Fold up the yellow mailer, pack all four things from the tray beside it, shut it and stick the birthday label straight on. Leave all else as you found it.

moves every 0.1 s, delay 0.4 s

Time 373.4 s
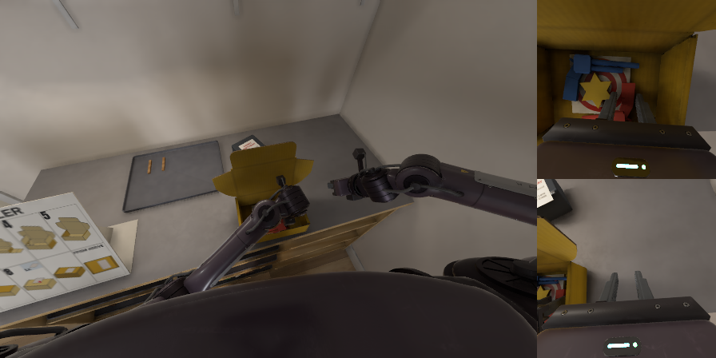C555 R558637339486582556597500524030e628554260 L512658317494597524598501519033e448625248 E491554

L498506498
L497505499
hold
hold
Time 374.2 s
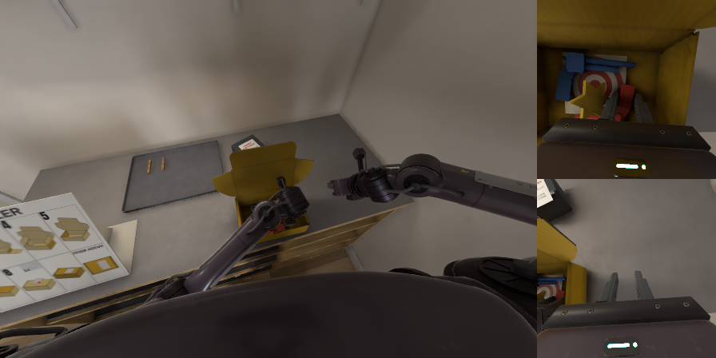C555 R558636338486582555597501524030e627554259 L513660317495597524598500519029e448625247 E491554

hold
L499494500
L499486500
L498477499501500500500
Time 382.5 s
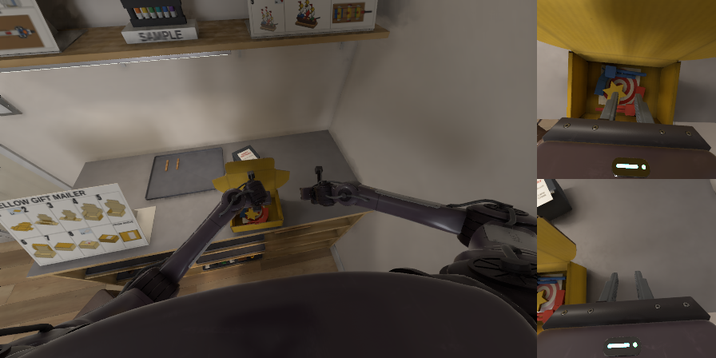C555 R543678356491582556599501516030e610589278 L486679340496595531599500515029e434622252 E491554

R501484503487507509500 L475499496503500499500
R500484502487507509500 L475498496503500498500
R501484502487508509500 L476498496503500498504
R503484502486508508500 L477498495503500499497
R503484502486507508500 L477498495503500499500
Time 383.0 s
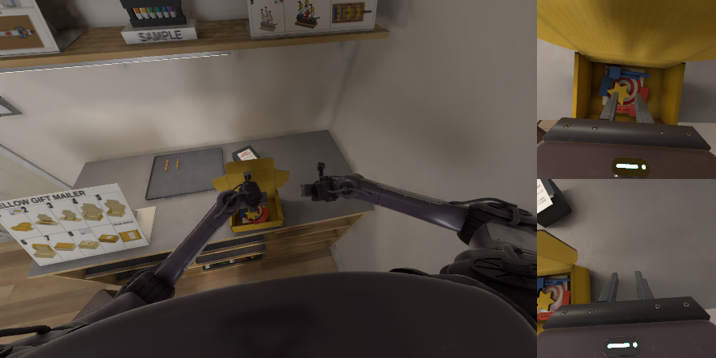C555 R543674357487587548599510509033e610587280 L480679339496594533599499515029e428623248 E491554

R502484502487507509500 L476497496503500498500
R501483502487507509500 L474497496503500498500
R501482502487507509500 L474497496503500499500e490499485
R501483502487507509500 L475498495502500499500e491499485
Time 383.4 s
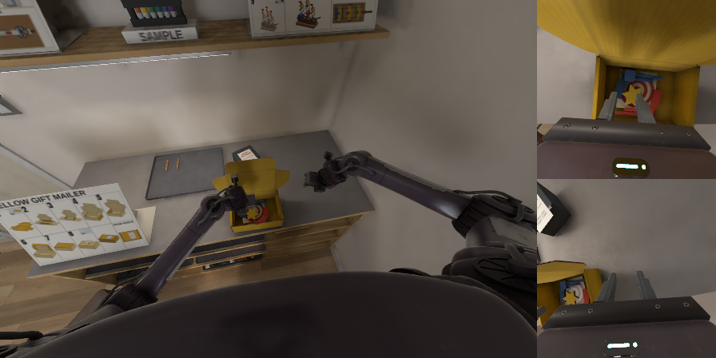C555 R544668359480593532597523494036e608586283 L470678337498593537599496515033e421623242 E491554

R501484502487507509500 L475497496502500498500
R500485503487507509500 L477494499502504497500
R499486502487507508500 L480492500501509497500
R498486503487507508500e488490518 L481490500500511496500
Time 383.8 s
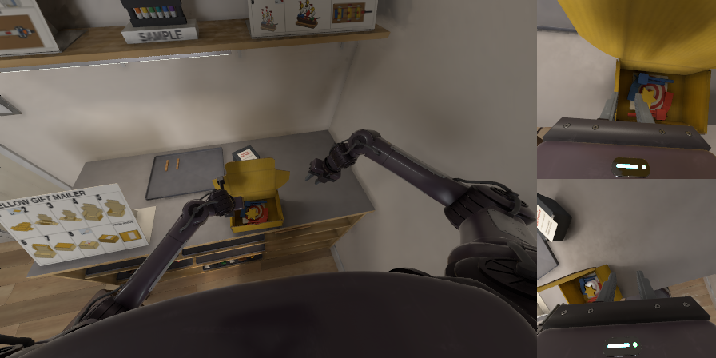C555 R545661360471594518592533480036e607585287 L461677336500591541599493515030e416622236 E491554

R497486503488507509500e489486518 L481490500499511496500
R498485503488507508500e487487517 L481490500499511496500
R498485502487507508500e484488518 L482489500500511496500
R497486502487507509500e483487519 L482489499499510496500
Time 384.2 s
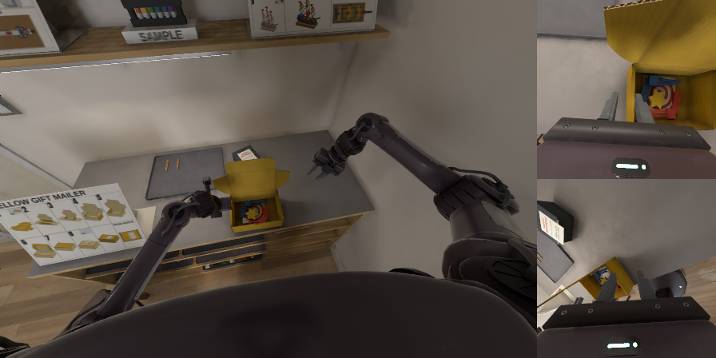C555 R546655362459591503584539463036e602584292 L451675336507590543599489508030e413622232 E491554

R496486502488507509500e483482520 L481488500499510496500
R497485503488507508500e481479520 L481489500499511496500
R498484502488507508500e477478521 L481489500500511497500e479486515
R498484502487507509500e472480521 L481489499500511497500e473481514
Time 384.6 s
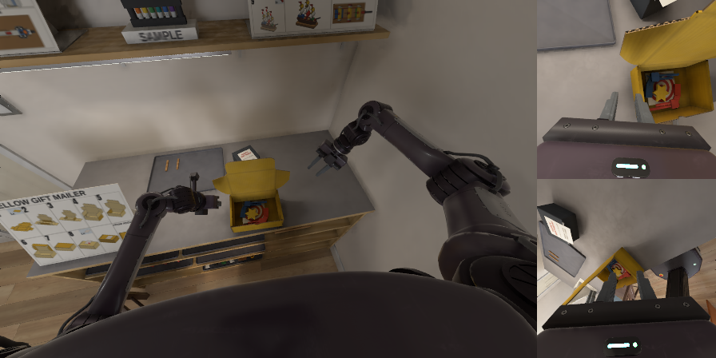C555 R545648363446583489573540444036e596576301 L442670336521589540598482489030e411620234 E491554

R496484502488507509500e466483521 L483489499500511496506e476480515
R491488502489507508500e467491516 L491490503501513497500e482482518
R486494500490506507500e476498510 L500490507503516499500e487483522
R483498497490505507500e486503505 L506491509503517500500e491484524
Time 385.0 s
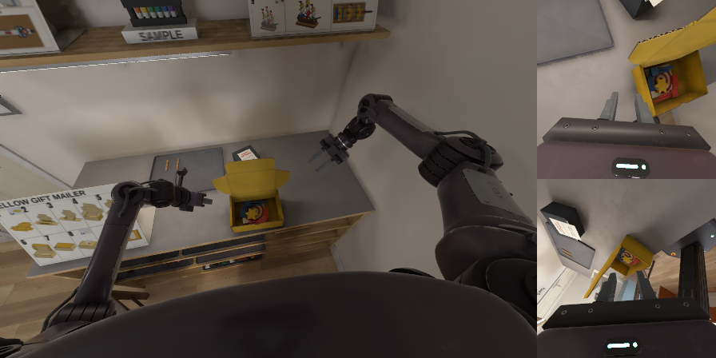C555 R544642365434572481561537430036e588567308 L434665336531588535594477474030e402614239 E491554

R483498496490506508500e492505502 L507491510503517501500e493483526
R483498495490506507500e495507500 L506491510504517501500e495482525
R483497496490506507500e495508500 L505491510504517500500e496482525
R483497497489506508500e491510501 L505491509504517500500e498482526
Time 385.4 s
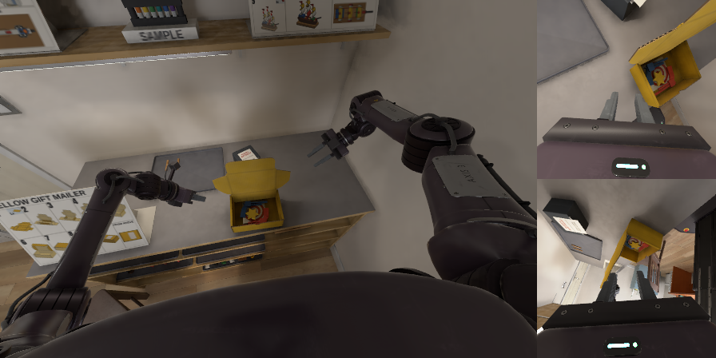C555 R541638367425562477550531419036e580565312 L431661338540587530586475456030e397609244 E491554

R483497498489506507500 L505491509504516500500e500482526
R483496498490506507500 L505491509503516500500e502481527
R484497498491506507500 L505491509503517500500e505480529
R484497498490506508500 L505490510504517500500e507480529
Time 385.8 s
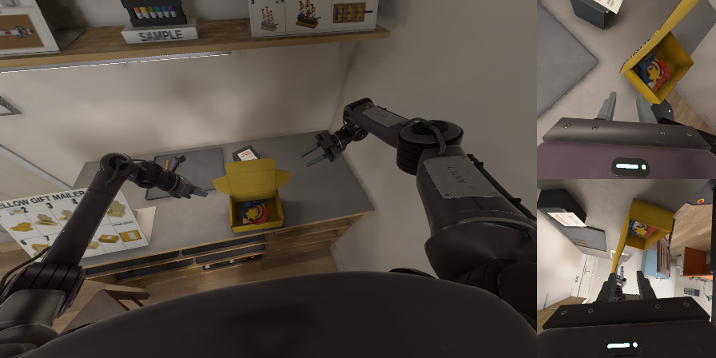C555 R532638367415547475538522410036e577568312 L434657343547585522570479432036e393599256 E491554

R483497499490506508500 L505491509504517501500e509479528
R483497499490506507500 L505492508504517501500e511478529
R483497499490506507500 L505491509504517500500e514477530
R484498498490506507500 L505491509504517500500e518475531
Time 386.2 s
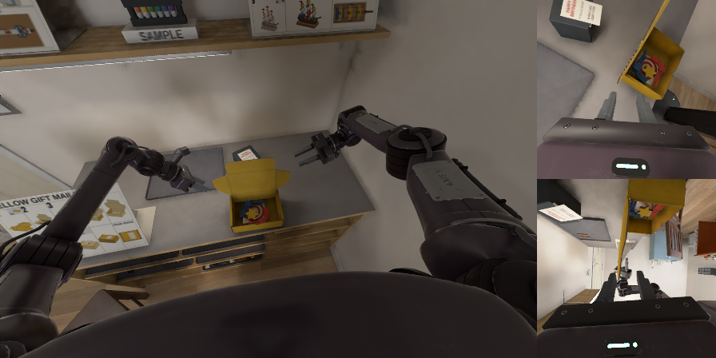C555 R525637367409534477528510405036e574573312 L436654348552585513550483415036e394591266 E491554

R486498498490506507500 L505491508503515500500e520474529
R492498498 L503493504502509501500
hold
R499498496500500500500
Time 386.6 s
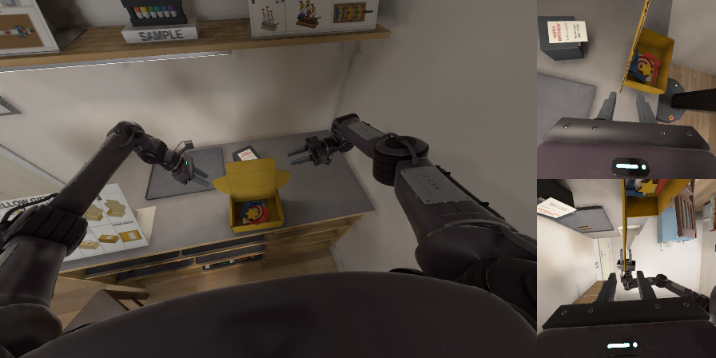C555 R518636368404522480520499402036e570577312 L438651352553584506529488405036e397584275 E491554

R499498496
hold
hold
hold
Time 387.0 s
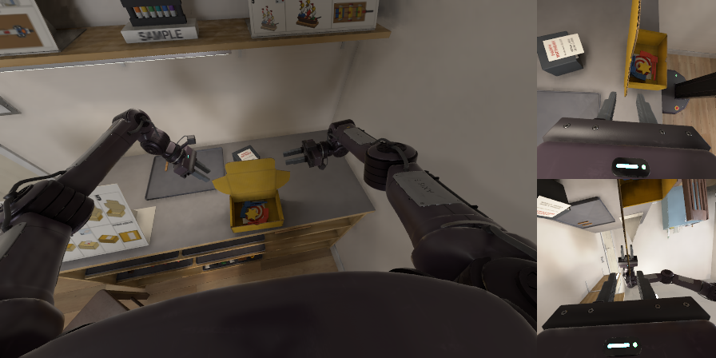C555 R514636368402514483516491402036e566580311 L439649355553585500515491401036e401577281 E491554

R501498496
R501497495 L502499497
hold
hold
